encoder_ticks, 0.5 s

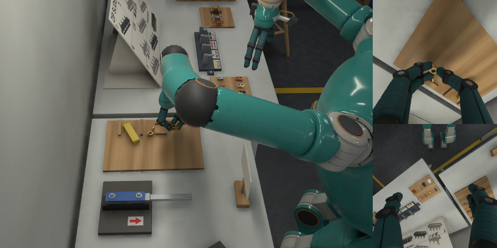R joints 126 50 -50 114 116 -111 10, 368 -53 242, 0 0 -100, 0 100 0, 126, tips 0 -75 146, 12 74 147, -12 74 147. L joints 136 63 -110 100 -70 69 126, 529 162 53, 1 0 -100, 37 93 0, 5, tips 0 11 145, 12 -11 146, -12 -11 146. Torso joints 364. Camera 79 996 971, 32 -65 -69, -88 -47 3
3482,2616,1474,3340,3368,788,2159,126,0,-75,146,12,74,147,-12,74,147,3596,2766,800,3191,1249,2829,3478,5,0,11,145,12,-11,146,-12,-11,146,364

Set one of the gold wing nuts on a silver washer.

3482,2616,1474,3340,3368,788,2159,126,0,-75,146,12,74,147,-12,74,147,3627,2863,785,3195,1270,2872,3587,0,0,2,141,12,-3,143,-12,-2,143,364
